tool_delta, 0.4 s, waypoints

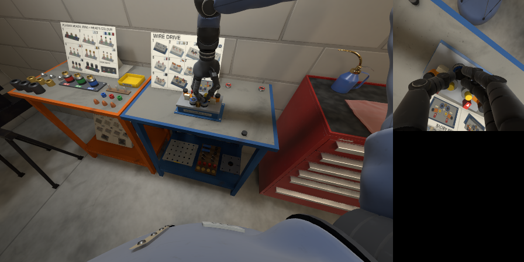R 40 421 561, 0 100 0, -97 0 -26, 11, tips 0 -18 177, 15 16 178, -15 16 178. Base. Camera 536, 0 77 63, 100 0 0

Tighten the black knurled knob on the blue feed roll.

R503501499500500578489t500503499i500499499m500495498 B500500500
